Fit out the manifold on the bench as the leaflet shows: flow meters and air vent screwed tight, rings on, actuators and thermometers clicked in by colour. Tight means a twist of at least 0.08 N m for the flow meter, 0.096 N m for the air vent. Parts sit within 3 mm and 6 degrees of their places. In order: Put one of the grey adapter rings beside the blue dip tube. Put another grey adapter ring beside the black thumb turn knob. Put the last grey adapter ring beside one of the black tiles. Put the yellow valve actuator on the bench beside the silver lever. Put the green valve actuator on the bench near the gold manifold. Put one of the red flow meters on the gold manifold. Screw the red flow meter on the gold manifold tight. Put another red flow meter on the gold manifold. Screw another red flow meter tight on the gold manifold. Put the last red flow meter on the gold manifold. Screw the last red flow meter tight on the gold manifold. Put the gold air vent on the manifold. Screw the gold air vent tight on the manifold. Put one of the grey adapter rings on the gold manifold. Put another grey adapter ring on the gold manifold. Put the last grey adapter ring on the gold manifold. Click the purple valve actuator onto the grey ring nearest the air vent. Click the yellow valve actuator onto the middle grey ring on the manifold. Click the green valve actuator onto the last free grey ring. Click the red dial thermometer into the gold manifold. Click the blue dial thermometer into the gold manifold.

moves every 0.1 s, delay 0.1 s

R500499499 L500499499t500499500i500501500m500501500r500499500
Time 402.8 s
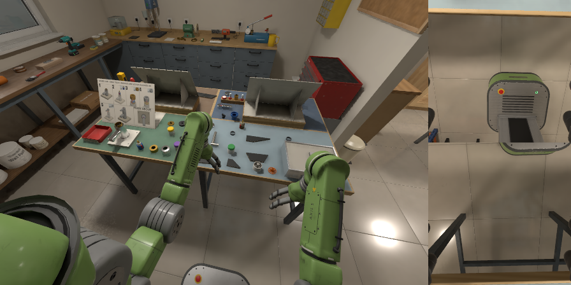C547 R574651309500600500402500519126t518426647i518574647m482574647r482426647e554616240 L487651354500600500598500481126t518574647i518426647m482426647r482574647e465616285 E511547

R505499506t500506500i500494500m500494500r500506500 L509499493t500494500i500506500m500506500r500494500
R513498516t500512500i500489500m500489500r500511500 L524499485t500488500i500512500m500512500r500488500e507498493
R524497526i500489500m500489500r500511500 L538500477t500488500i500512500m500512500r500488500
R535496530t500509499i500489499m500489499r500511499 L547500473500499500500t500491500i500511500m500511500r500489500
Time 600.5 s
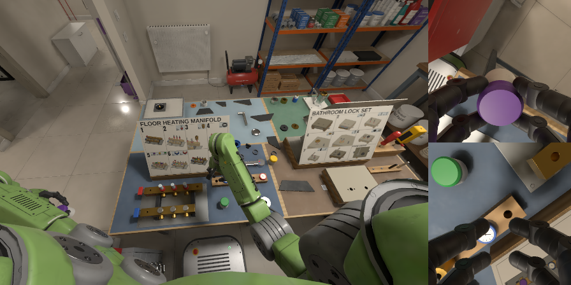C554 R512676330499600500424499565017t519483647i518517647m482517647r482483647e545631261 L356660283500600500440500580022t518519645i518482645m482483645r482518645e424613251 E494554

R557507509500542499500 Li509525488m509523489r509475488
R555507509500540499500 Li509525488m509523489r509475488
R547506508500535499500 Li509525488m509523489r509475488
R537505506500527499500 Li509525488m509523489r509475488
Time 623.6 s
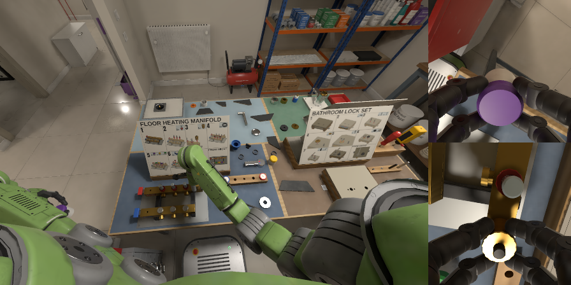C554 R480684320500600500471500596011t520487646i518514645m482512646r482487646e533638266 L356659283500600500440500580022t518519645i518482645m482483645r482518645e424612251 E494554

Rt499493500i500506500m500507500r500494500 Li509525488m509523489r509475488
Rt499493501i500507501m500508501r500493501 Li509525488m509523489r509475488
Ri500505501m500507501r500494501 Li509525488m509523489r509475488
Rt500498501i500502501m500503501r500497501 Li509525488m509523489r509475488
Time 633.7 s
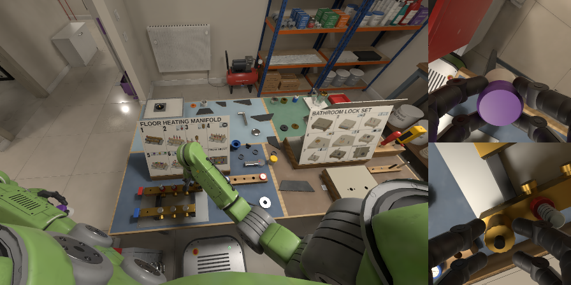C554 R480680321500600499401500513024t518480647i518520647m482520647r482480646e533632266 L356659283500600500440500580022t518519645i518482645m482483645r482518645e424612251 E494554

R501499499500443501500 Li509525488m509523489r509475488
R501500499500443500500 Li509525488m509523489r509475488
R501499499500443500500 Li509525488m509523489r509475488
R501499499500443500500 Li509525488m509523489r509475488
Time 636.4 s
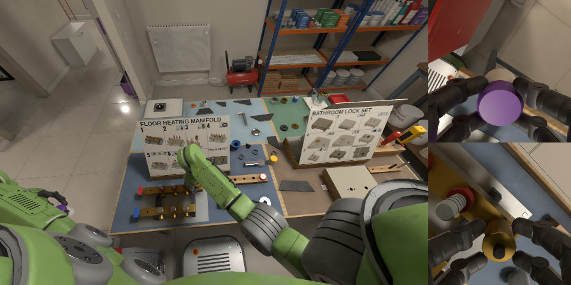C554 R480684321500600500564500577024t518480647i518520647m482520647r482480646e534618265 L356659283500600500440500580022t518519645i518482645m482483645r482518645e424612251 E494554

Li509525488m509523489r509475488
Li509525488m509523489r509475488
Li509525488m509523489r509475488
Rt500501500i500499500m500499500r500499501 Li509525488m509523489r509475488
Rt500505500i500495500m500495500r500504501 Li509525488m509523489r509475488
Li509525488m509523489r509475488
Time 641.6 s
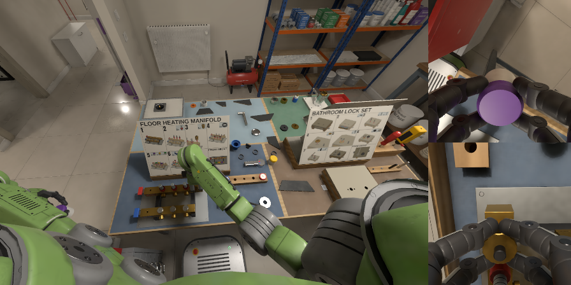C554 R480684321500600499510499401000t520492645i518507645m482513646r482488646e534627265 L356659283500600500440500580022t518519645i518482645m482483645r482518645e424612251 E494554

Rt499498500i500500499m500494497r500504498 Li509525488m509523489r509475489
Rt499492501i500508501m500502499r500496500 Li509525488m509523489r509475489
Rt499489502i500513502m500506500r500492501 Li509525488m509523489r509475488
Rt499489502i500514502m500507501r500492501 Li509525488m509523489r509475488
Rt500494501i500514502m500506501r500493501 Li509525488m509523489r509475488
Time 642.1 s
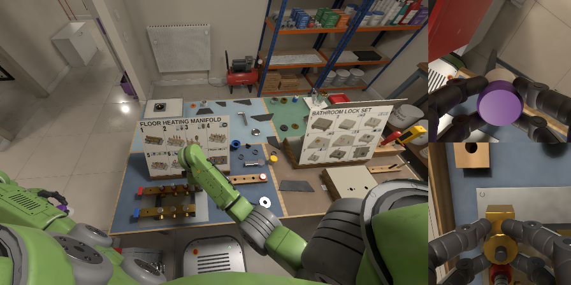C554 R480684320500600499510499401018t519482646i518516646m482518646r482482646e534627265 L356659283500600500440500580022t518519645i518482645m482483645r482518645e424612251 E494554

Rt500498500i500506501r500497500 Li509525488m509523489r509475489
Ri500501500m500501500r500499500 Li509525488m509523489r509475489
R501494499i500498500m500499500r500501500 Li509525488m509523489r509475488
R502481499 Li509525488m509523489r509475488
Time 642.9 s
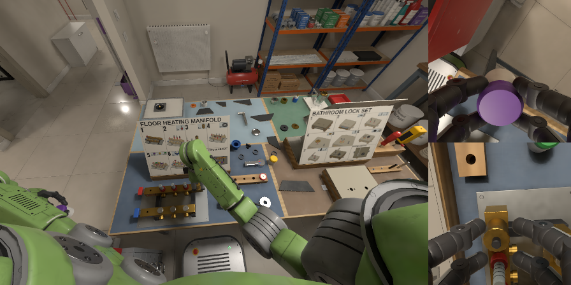C554 R488673318500600500502500400024t519480646i518520647m482520647r482480647e539624261 L356659283500600500440500580022t518519645i518482645m482483645r482518645e425612251 E494554

R552503482499517499500 Li509525488m509523489r509475488
R554509485499518499500 Li509525488m509523489r509475488
R553511494499518499500 Li509525488m509523489r509475489
R551512509499518499500 Li509525488m509523489r509475489
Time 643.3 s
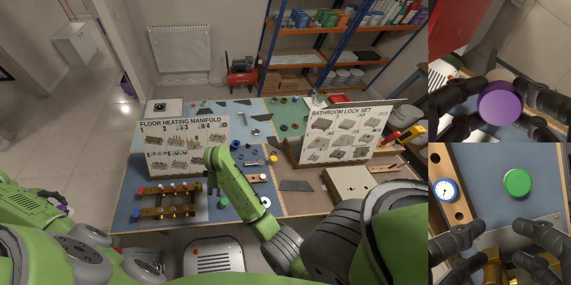C554 R508676313499600499477499403024t519480646i518520647m482520647r482480647e549626250 L356659283500600500440500580022t518519645i518482645m482483645r482518645e424612251 E494554

R548512523500518499500 Li509525488m509523489r509475489
R545512531500518499500 Li509525488m509523489r509475488
R544511535500518499500 Li509525488m509523489r509475488
R542511538500517499500 Li509525488m509523489r509475489
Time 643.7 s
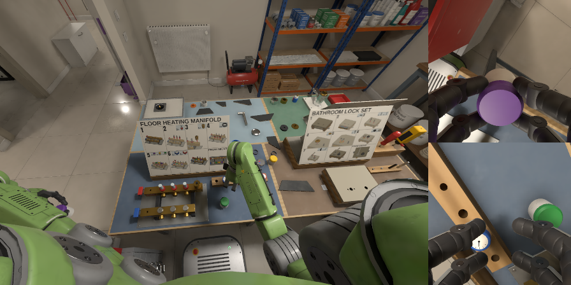C554 R527680325499600498454498411024t519480646i518520647m482520647r482480647e549628252 L356659283500600500440500580022t518519645i518482645m482483645r482518645e424612251 E494554

R540511540501518499500 Li509525488m509523489r509475489
R535512543501519499500 Li509525488m509523489r509475489
R528512546501519499500 Li509525488m509523489r509475488
R519512549501519499500 Li509525488m509523489r509475488
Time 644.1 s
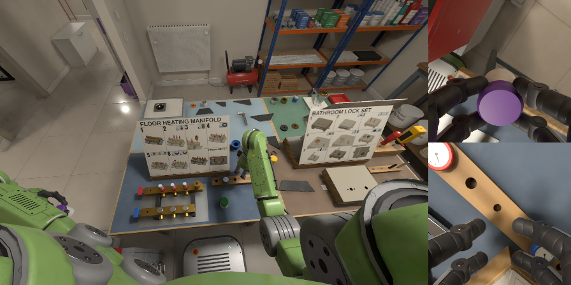C554 R540685342499600498432498426024t519480646i518520647m482520647r482480647e548629267 L356659283500600500440500580022t518519645i518482645m482483645r482518645e424612251 E494554

R511512551501519499500 Li509525488m509523489r509475489
R503512553502518500500 Li509525488m509523489r509475489
R498511552502517500500 Li509525488m509523489r509475489
R495509545502515500500 Li509525488m509523489r509475488
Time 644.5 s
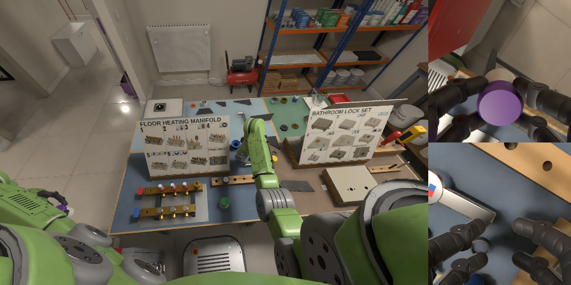C554 R542691363500600498416499446024t519480646i518520647m482520647r482480647e547627287 L356659283500600500440500580022t518519645i518482645m482483645r482518645e424612251 E494554

R495506534502511500500 Li509525488m509523489r509475488
R497503518502506500500 Li509525488m509523489r509475489
Li509525488m509523489r509475489
Li509525488m509523489r509475489
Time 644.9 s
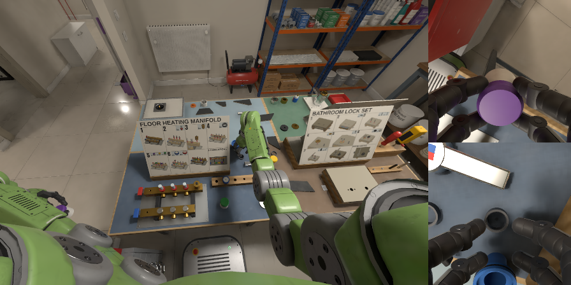C554 R540693372500600499411499455024t519480646i518520647m482520647r482480647e546624296 L356659282500600500440500580022t518519645i518482645m482483645r482518645e424612250 E494554

Li509525488m509523489r509475488
R501503499t500496500i500504500m500504500r500496500 Li509525488m509523489r509475488
R502514500 Li509525488m509523489r509475489
R503525500 Li509525488m509523489r509475489
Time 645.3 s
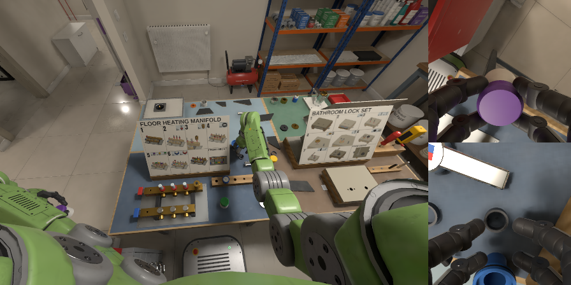C554 R540695373500600500411500455029t519477647i518522647m482522647r482478647e546625296 L356659283500600500440500580022t518519645i518482645m482483645r482518645e424612251 E494554

R504531500 Li509525488m509523489r509475489
R504529499501500500500 Li509525488m509523489r509475488
R503521499 Li509525488m509523489r509475488
R501513499 Li509525488m509523489r509475489
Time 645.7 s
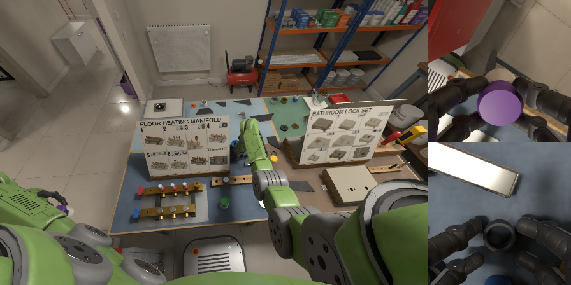C554 R541706373500600500411500454032t519476647i518524647m482524647r482476647e546627297 L356659283500600500440500580022t518519645i518482645m482483645r482518645e424612250 E494554

Li509525488m509523489r509475489
Li509525488m509523489r509475489
Li509525488m509523489r509475489
R501501499 Li509525488m509523489r509475489
Rt500504500i500497500m500496500r500504500 Li509525488m509523489r509476489
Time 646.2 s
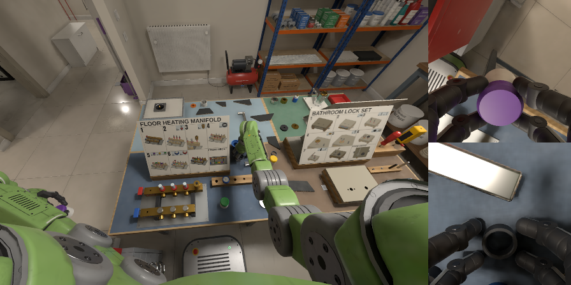C554 R541708373500600500411500455032t519476647i518523646m482523647r482476647e546627298 L356659283500600500440500580022t518519645i518482645m482483645r482518645e424612251 E494554

Rt500509500i500491500m500491500r500509500 Li509525488m509523489r509476489
Rt500512500i500489500m500488500r500512500 Li509525488m509523489r509476489
Rt500502499i500498499m500497499r500503499 Li509525488m509523489r509475489
Rt500505498i500492497m500492497r500508497 Li509525488m509523489r509475489
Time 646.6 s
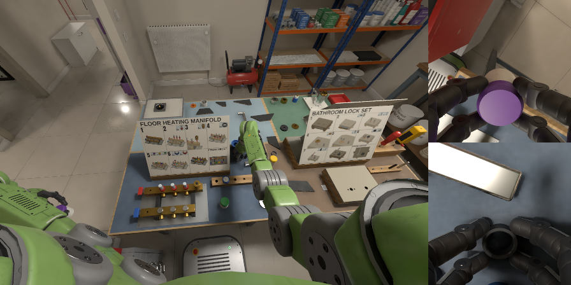C554 R541708373500600501411500455015t519485647i518516646m482515647r482484647e546627298 L356659283500600500440500580022t518519645i518482645m482483645r482518645e424612251 E494554

Rt500508497i500488496m500488495r500512495 Li509525488m509523489r509475489
Rt500509497i500487496m500487495r500513495 Li509525488m509523489r509475489
Rm500489496r500511496 Li509525488m509523489r509475489
Rm500491497r500511496 Li509525488m509523489r509476489
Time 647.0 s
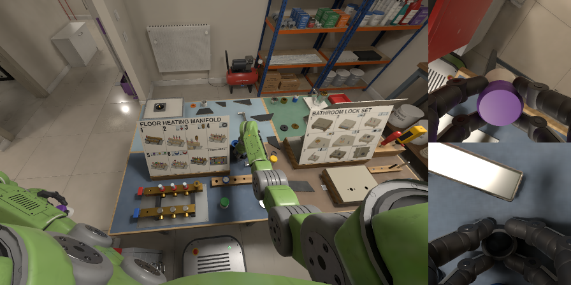C554 R541708373500600500411500454007t519489645i518512645m482511645r482487645e546627298 L356659283500600500440500580022t518519645i518482645m482483645r482518645e424612250 E494554

Li509525488m509523489r509476489
R501495499 Li509525488m509523489r509476489
R501483498 Li509525488m509523489r509475489
R500470494 Li509525488m509523489r509475489
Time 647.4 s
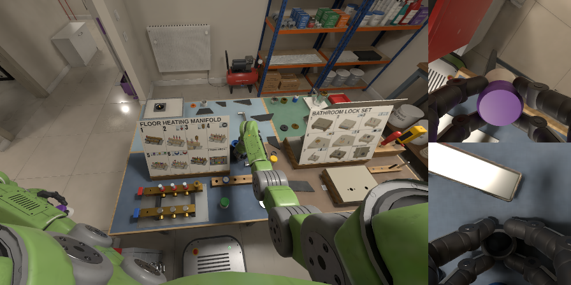C554 R541705373500600500411500455007t519489645i518512645m482512645r482488645e546627297 L356659283500600500440500580022t518519645i518482645m482483645r482518645e424612250 E494554

R499462483500497499500e500498480 Li509525488m509523489r509475489
R498463469500494499500e500500470 Li509525488m509523489r509475489
R496474455499490500500 Li509525488m509523489r509475489
R494486447499488500500 Li509525488m509523489r509476489
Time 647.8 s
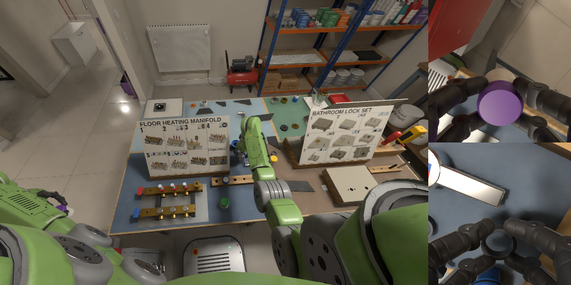C554 R540692362500600502415501448007t520489645i518512645m482512645r482488645e546628284 L356659283500600500440500580022t518519645i518482645m482483645r482518645e424612250 E494554

R492494444499487500500 Li509525488m509523489r509476489
R489495445499487500500 Li509525488m509523489r509476489
R482495447498486500500 Li509525488m509523489r509475489
R476494450498487500500 Li509525488m509523489r509475489
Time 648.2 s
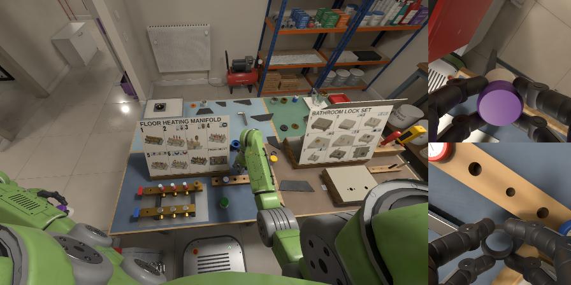C554 R535689340500600502426501433007t520489645i518512645m482512645r482488645e547631263 L356659283500600500440500580022t518519645i518482645m482483645r482518645e424612251 E494554

R470494454499487500500 Li509525488m509523489r509475489
R465493458499487500500 Li509525488m509523489r509475489
R460492461499487501500 Li509525488m509523489r509475489
R458492463499487501500 Li509525488m509523489r509476489
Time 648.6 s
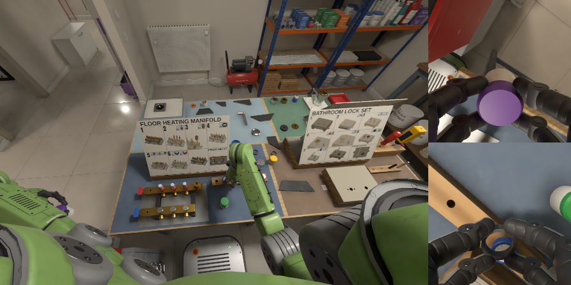C554 R521686323501600501439501421007t520489645i518512645m482512645r482488645e549631251 L356659283500600500440500580022t518519645i518482645m482483645r482518645e424612251 E494554

R457493464499487501500 Li509525488m509523489r509476489
R457493465499488501500 Li509525488m509523489r509476489
R457492465499488501500 Li509525488m509523489r509475489
R457492465499487500500 Li509525488m509523489r509475489
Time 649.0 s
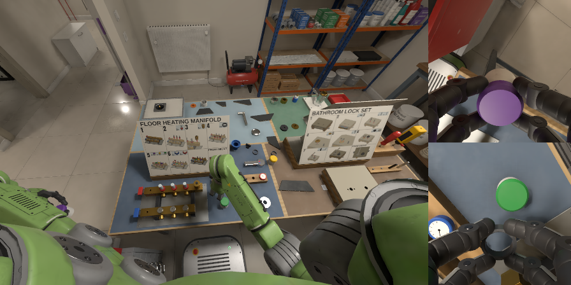C554 R503683309500600501454501411007t520489645i518512645m482512645r482488645e551630248 L356659283500600500440500580022t518519645i518482645m482483645r482518645e424612251 E494554

R456492465499487501500 Li509525488m509523489r509475489
R455492466499487501500 Li509525488m509523489r509475489
R453491469499488501500 Li509525488m509523489r509475489
R451491474499487501500 Li509525488m509523489r509476489
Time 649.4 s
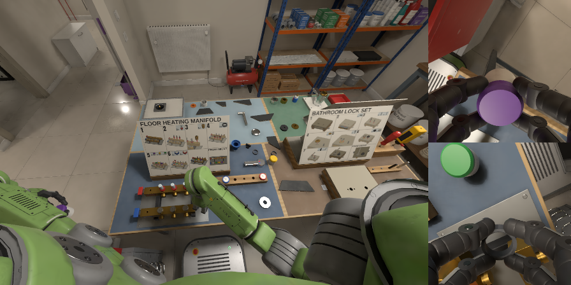C554 R485680295501600501470501405007t520489645i518512645m482512645r482488645e547630251 L356659283500600500440500580022t518519645i518482645m482483645r482518645e424612251 E494554

R449491480500487501500 Li509525488m509523489r509476489
R448492485500487501500e464492515 Li509525488m509523489r509476489
R446492491499487501500 Li509525488m509523489r509475489
R445492497499486501500 Li509525488m509523489r509475489
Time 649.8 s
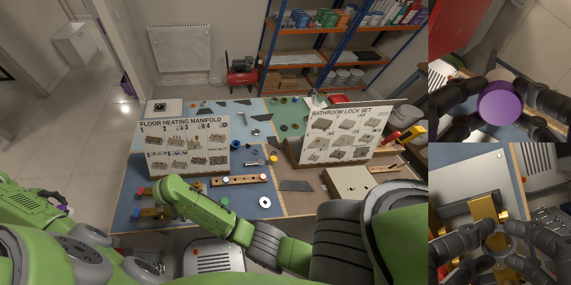C554 R464676289501600501488501401007t520489645i518512645m482512645r482488645e532627257 L356659283500600500440500580022t518519645i518482645m482483645r482518645e424612251 E494554

R445492502500487501500 Li509525488m509523489r509475489
R447492505500488502500 Li509525488m509523489r509475489
R454493505500489502500 Li509525488m509523489r509475489
R465494504500492501500 Li509525488m509523489r509476489
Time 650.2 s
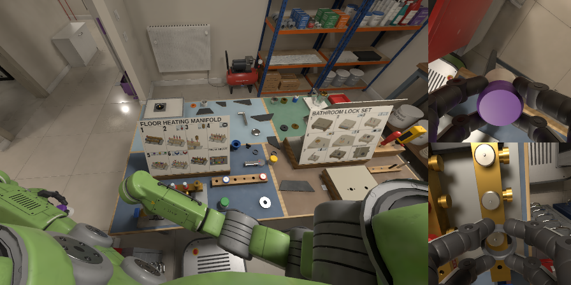C554 R443674291501600500505500400007t520489645i518512645m482512645r482488645e514622263 L356659283500600500440500580022t518519645i518482645m482483645r482518645e425612251 E494554

R482496502500496501500 Li509525488m509523489r509476489
Li509525488m509523489r509476489
Li509525488m509523489r509475489
R502499499 Li509525488m509523489r509475489
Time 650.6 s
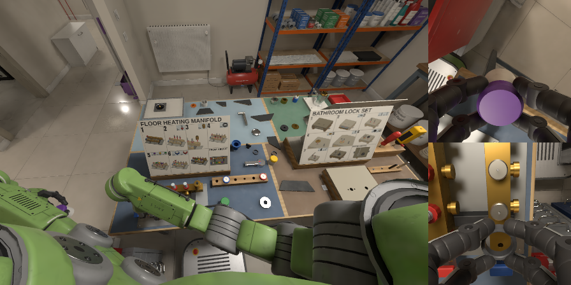C554 R438673291500600500509500400007t520489645i518512645m482512645r482488645e510620264 L356659283500600500440500580022t518519645i518482645m482483645r482518645e425612251 E494554

R502502499 Li509525488m509523489r509475489
R505512499 Li509525488m509523489r509475489
R508521500500500501500 Li509525488m509523489r509475489
R508525500 Li509525488m509523489r509476489
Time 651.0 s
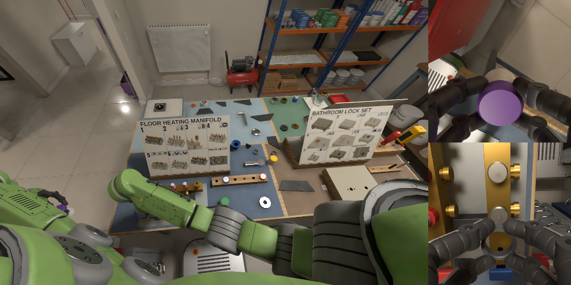C554 R439678291500600500509500400007t520489645i518512645m482512645r482488645e512622264 L356659283500600500440500580022t518519645i518482645m482483645r482518645e425612251 E494554

R506523500 Li509525488m509523489r509476489
R504519499 Li509525488m509523489r509476489
R502514499 Li509525488m509523489r509475489
R501511499 Li509525488m509523489r509475489
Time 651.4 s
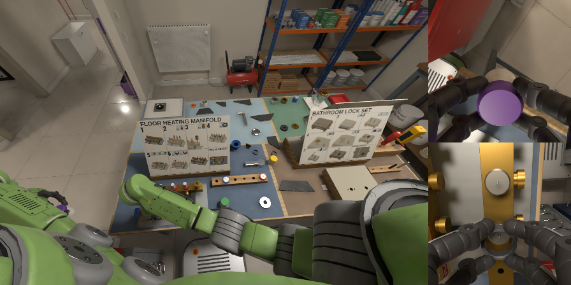C554 R440686292499600500509500400007t520489645i518512645m482512645r482488645e513626263 L356659283500600500440500580022t518519645i518482645m482483645r482518645e425612251 E494554

R501509499 Li509525488m509523489r509475489
R501508499 Li509525488m509523489r509475489
R501507499 Li509525488m509523489r509475489
Li509525488m509523489r509476489
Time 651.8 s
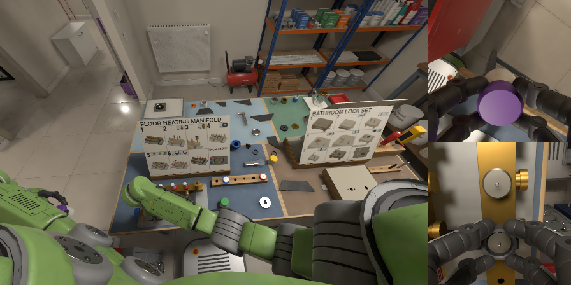C554 R440690292499600500509500400007t520489645i518512645m482512645r482488645e513627263 L356659283500600500440500580022t518519645i518482645m482483645r482518645e425612251 E494554

Li509525488m509523489r509476489
Li509525488m509523489r509476489
R501500499 Li509525488m509523489r509475489
Ri500492497r500509497 Li509525488m509523489r509475489
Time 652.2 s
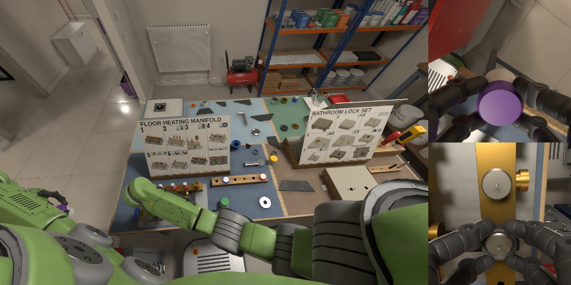C554 R440690291499600500509500400007t520489645i518512645m482512645r482488645e513627263 L356659283500600500440500580022t518519645i518482645m482483645r482518645e425612251 E494554

Rt499500500i500498499m500497499r500503499 Li509525488m509523489r509475489
Rt499492502i500507501m500506501r500494501 Li509525488m509523489r509475489
Rt499489502i500511502m500511502r500490502 Li509525488m509523489r509475489
Rt499488501i500512501m500512501r500489501 Li509525488m509523489r509476489
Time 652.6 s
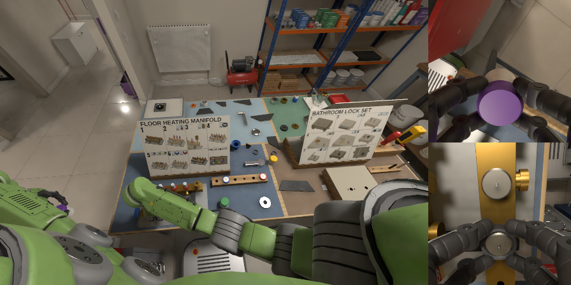C554 R440690292499600500509500400016t519484646i518516645m482515646r482484646e513627263 L356659283500600500440500580022t518519645i518482645m482483645r482518645e425612251 E494554

Rt499490501i500510501m500511501r500490501 Li509525488m509523489r509476489
Rt500497500i500506501m500507500r500494500 Li509525488m509523489r509476489
Ri500501500m500501500r500499500 Li509525488m509523489r509475489
R501495499t500502500i500499500 Li509525488m509523489r509475489
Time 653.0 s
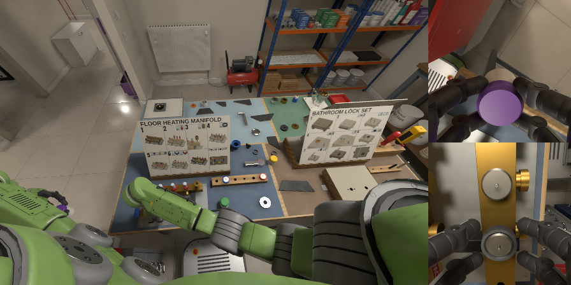C554 R440690291499600500509500400034t518475646i518525647m482525647r482475647e513627263 L356659283500600500440500580022t518519645i518482645m482483645r482518645e425612251 E494554

R502482500m500498500r500502500 Li509525488m509523489r509475489
R508471502 Li509525488m509523489r509475489
R522468510500504500500i500499500 Li509525488m509523489r509475489
R537471517500507499500 Li509525488m509523489r509476489
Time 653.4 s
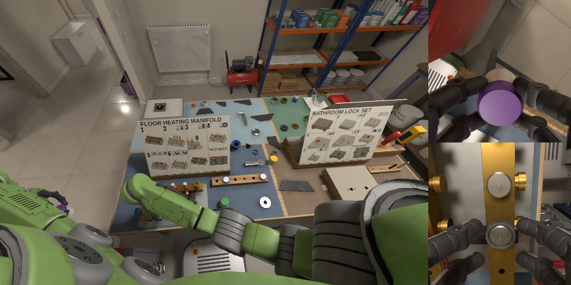C554 R444681293498600500507500400031t518477646i518524646m482524647r482477647e516625263 L356659283500600500440500580022t518519645i518482645m482483645r482518645e425612251 E494554

R546478522500509499500 Li509525488m509523489r509476489
R550485524500509499500 Li509525488m509523489r509476489
R552490525500509499500e529497497 Li509525488m509523489r509475489
R552493525500510499500 Li509525488m509523489r509475489
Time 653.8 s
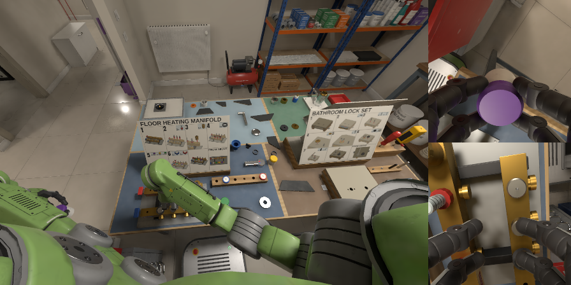C554 R463674303498600500495500400030t518477646i518523646m482523647r482477647e528625262 L356659283500600500440500580022t518519645i518482645m482483645r482518645e424612251 E494554

R552497524500510499500 Li509525488m509523489r509475489
R552500525500510499500 Li509525488m509523489r509475489
R553501525500510499500 Li509525488m509523489r509475489
R553503525500510498500 Li509525488m509523489r509476489
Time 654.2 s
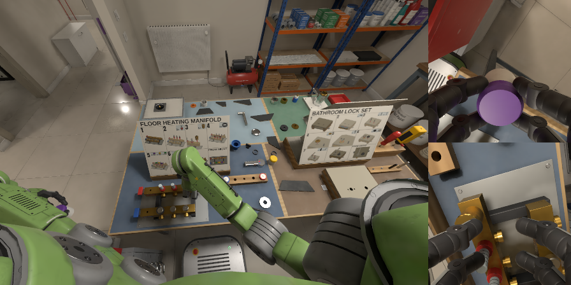C554 R483673314498600500481500402030t518477646i518523646m482523647r482477647e538625260 L356659283500600500440500580022t518519645i518482645m482483645r482518645e424612251 E494554

R553504525501510499500 Li509525488m509523489r509476489
R553506525501510499500 Li509525488m509523489r509476489
R553508524500509499500 Li509525488m509523489r509475489
R553509525500509499500 Li509525488m509523489r509475489
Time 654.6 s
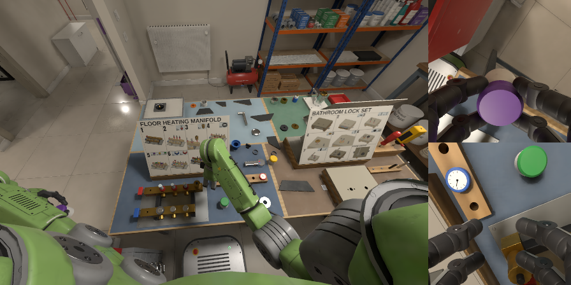C554 R504675324498600500468500405030t518477646i518523646m482523647r482477647e544626259 L356659283500600500440500580022t518519645i518482645m482483645r482518645e424612251 E494554

R552510525501510499500 Li509525488m509523489r509475489
R551511526501510499500 Li509525488m509523489r509475489
R550512528500510499500 Li509525488m509523489r509475489
R549511530500510499500 Li509525488m509523489r509476489
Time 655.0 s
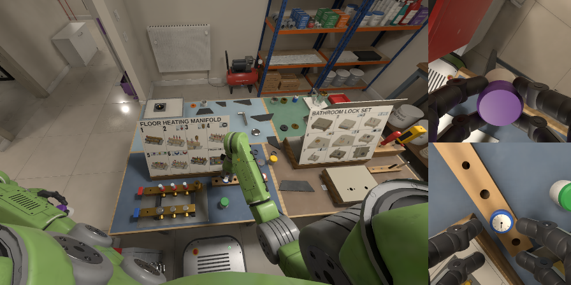C554 R524680335499600500455499411030t518477646i518523646m482523647r482477647e546628262 L356659283500600500440500580022t518519645i518482645m482483645r482518645e424612251 E494554

R547511533501510499500 Li509525488m509523489r509476489
R544512536501510499500e505497528 Li509525488m509523489r509476489
R541512539501510499500 Li509525488m509523489r509475489
R538511542501510499500 Li509525488m509524489r509475489
